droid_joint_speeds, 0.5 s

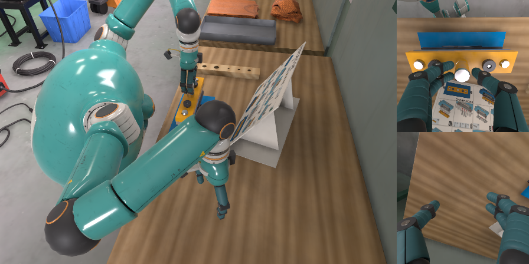R joints 127 130 -77 121 115 -110 -74, 285 -464 213, 0 -1 -100, -11 99 -1, 86, tips 0 -52 145, 12 51 147, -12 51 147. L joints 158 46 -98 115 -48 72 152, 328 -11 197, 0 1 -100, 46 89 1, 32, tips 0 25 146, 12 -24 147, -12 -24 147. Torso joints 406. Base. Camera 178 -807 784, 15 69 -71, 97 -23 -1

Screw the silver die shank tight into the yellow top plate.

[0.00, 0.00, 0.00, 0.00, 0.00, 0.00, 0.00, 0.31, 0.000, 0.000, 0.000, 0.000, 0.000, 0.000, 0.000, 0.000, 0.000, -0.09, 0.01, 0.10, -0.01, -0.05, 0.06, -0.38, 0.86, 0.000, -0.016, 0.000, 0.000, 0.015, 0.000, 0.000, 0.016, 0.000, 0.000, 0.000, 0.000, 0.000]
